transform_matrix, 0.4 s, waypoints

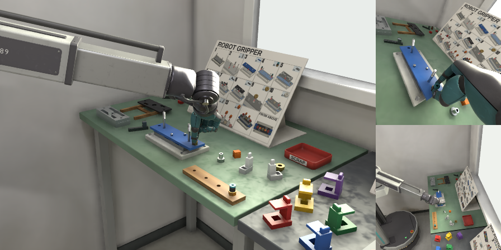R 591 -378 58, -7 22 -97, 96 28 -1, 0, tips 15 38 121, 16 62 122, 7 34 81, -9 30 74, -17 31 65. Base. Camera -281 -968 529, 76 53 -38, 58 -82 0
matrix: -0.270 0.960 -0.071 0.591 0.935 0.279 0.220 -0.378 0.231 -0.007 -0.973 0.058; gripper: 0.000; thumb: 0.015 0.038 0.121; index: 0.016 0.062 0.122; middle: 0.007 0.034 0.081; ring: -0.009 0.030 0.074; little: -0.017 0.031 0.065
base: 0.000 0.000 0.000

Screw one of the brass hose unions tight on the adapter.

matrix: 0.031 1.000 -0.002 0.591 0.973 -0.030 0.231 -0.377 0.230 -0.009 -0.973 0.059; thumb: 0.018 0.057 0.113; index: 0.018 0.047 0.117; middle: 0.007 0.033 0.075; ring: -0.008 0.029 0.068; little: -0.016 0.031 0.060
